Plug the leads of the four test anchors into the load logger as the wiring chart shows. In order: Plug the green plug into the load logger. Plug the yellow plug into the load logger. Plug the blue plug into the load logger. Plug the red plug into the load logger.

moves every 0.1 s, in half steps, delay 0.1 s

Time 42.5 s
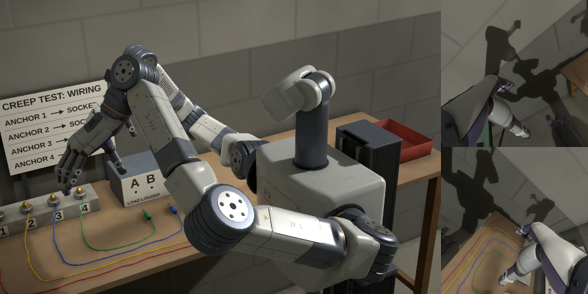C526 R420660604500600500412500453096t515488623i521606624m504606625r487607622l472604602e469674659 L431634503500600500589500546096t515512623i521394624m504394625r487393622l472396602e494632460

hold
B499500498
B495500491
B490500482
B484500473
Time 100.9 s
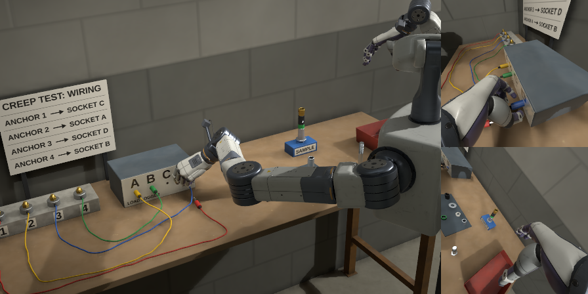C526 R630660732500600500420500561096t515488623i521606624m504606625r487607622l472604602e701674711 L458735677476586544589500546019t515477624i515429625m507457574r490460566l479461559e509688586

L516474470500504500500
L523478451500506500500
L529496434500510500500
L533514427498512499500
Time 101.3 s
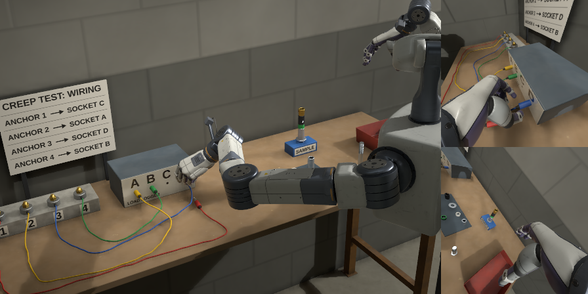C526 R630660732500600500420500561096t515488623i521606624m504606625r487607622l472604602e701674711 L461731671477586545590501544019t515477624i515429625m507457574r490460566l479461559e505687578

L534524430499510497500e485510416
L531524439501508498500e490506427
L526522450500506500500e494504445
L519516463
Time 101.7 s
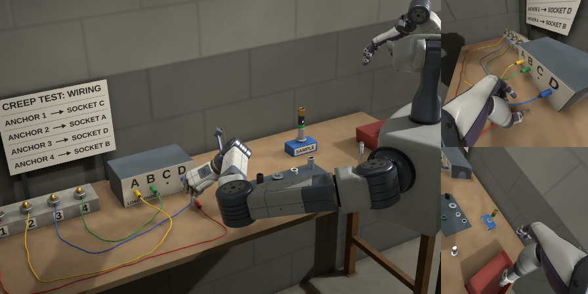C526 R630660732500600500420500561096t515488623i521606624m504606625r487607622l472604602e701674711 L468734658481586546592500538019t515477624i515429625m507457574r490460566l479461559e502689560

L513510475
L507506486
L503504495
hold
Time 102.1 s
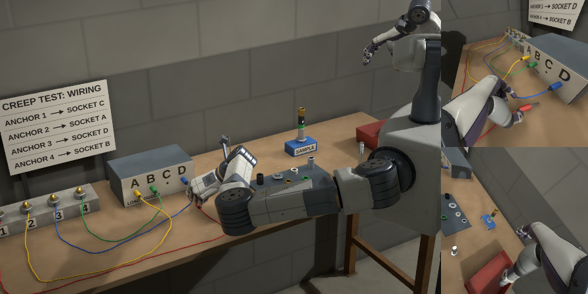C526 R630660732500600500420500561096t515488623i521606624m504606625r487607622l472604602e701674711 L471737651481586547593501536019t515477624i515429625m507457574r490460566l479461559e502689554

hold
hold
L506500510
L513502518
L515510523
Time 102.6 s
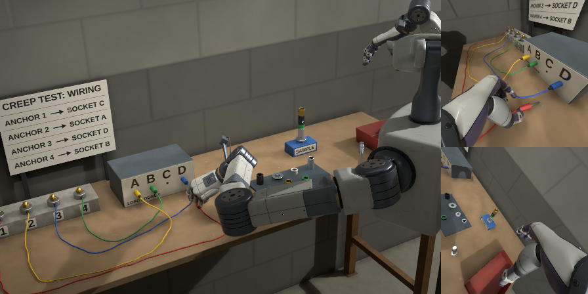C526 R630660732500600500420500561096t515488623i521606624m504606625r487607622l472604602e701674711 L472737651481586547593500536019t515477624i515429625m507457574r490460566l479461559e502690555

L511520522
L497524514
L485524503
L483528498
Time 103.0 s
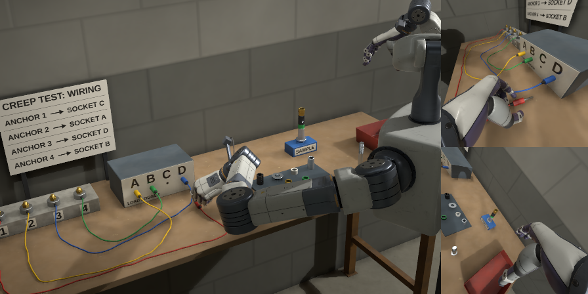C526 R630660732500600500420500561096t515488623i521606624m504606625r487607622l472604602e701674711 L474740655481587547593501536019t515477624i515429625m507457574r490460566l479461559e503692559

L487530495
L491524495e501504503
L493516496500498500500
L496508498
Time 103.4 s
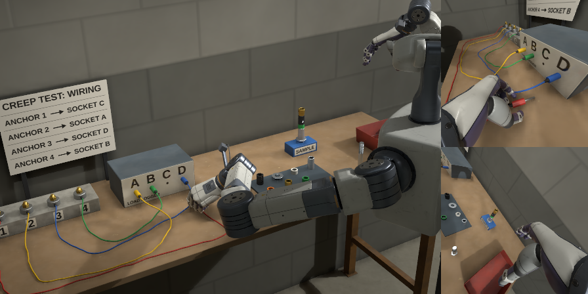C526 R630660732500600500420500561096t515488623i521606624m504606625r487607622l472604602e701674711 L471746655481587547593500536019t515477624i515429625m507457574r490460566l479461559e503694559

Lt499497500i500503500
Lt500492499i501507499m500500498r500500498l500499498
Lt500486497i501512497m500500497r500500497l501500497
Lt500485497i502513497m500500497r500500497l501500497
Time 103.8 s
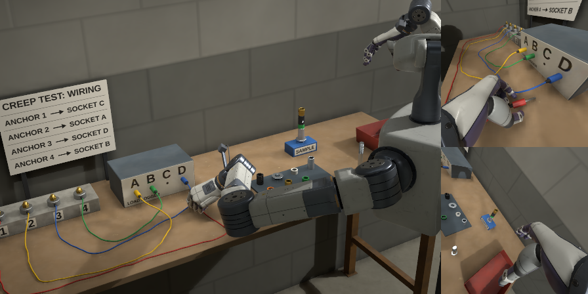C526 R630660732500600500420500561096t515488623i521606624m504606625r487607622l472604602e701674711 L470746654481586547593500537017t516476624i515431625m507457573r490460565l479461559e503694559

L499506502t500483495i502514495m500500497r500500497l501499498
L498504504t500486496i502513496m500500497r500500497l501499498
Lt500486496m500500497r500500497l500500498
Li502513496m500500497r500500497l500500498
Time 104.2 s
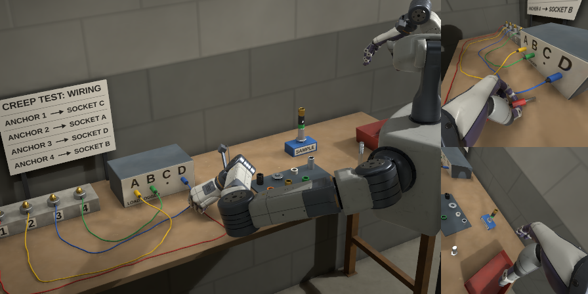C526 R630660732500600500420500561096t515488623i521606624m504606625r487607622l472604602e701674711 L470747655481586547593500537002t517466622i517440623m507457569r490460561l479460555e503694560

L499506502t500485495i502514495m500500497l500500498
Li502515495m500500497r500499497l500499498
Lt500484495
Lm500499498l500499499
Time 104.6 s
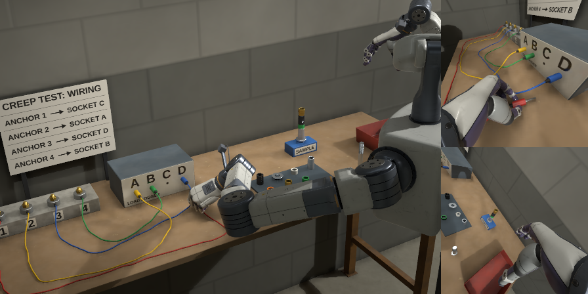C526 R630660732500600500420500561096t515488623i521606624m504606625r487607622l472604602e701674711 L470746655481586547593500537002t517466623i517441624m507457565r490460558l479460553e503694560

Li501516494r499499499l500499499
hold
hold
L500498500t501483494i503517494m500499499r500498499
